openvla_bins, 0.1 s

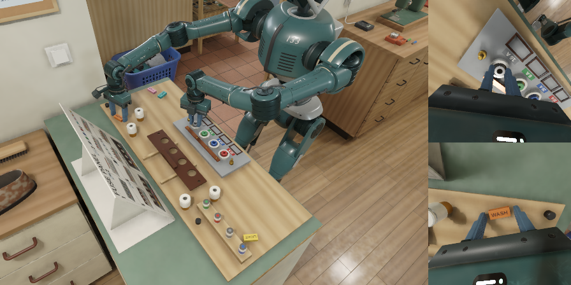R -399 -113 1246, -13 76 64, -83 -44 35, 59. L -76 -82 1207, -5 69 73, 92 32 -23, 22. Base. Camera 873, 5 -69 -73

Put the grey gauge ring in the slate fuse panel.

128 127 128 128 128 128 66 128 128 129 128 128 128 84 128 128 128
